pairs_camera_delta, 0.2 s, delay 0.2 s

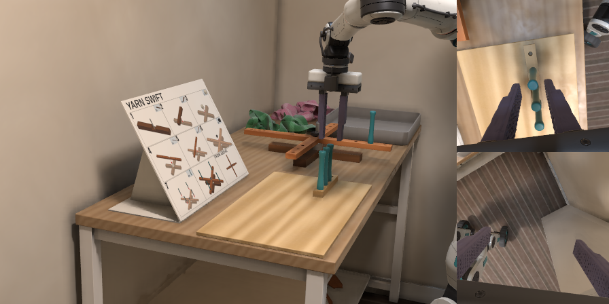R 950 -393 2078, -2 97 25, 86 -11 50, 128. L 267 -44 1623, -2 97 26, 92 12 -37, 36. Base. Camera 512, 2 -97 -25

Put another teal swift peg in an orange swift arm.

R: position x=+0 y=+0 z=+0 | L: position x=-1 y=+43 z=+12
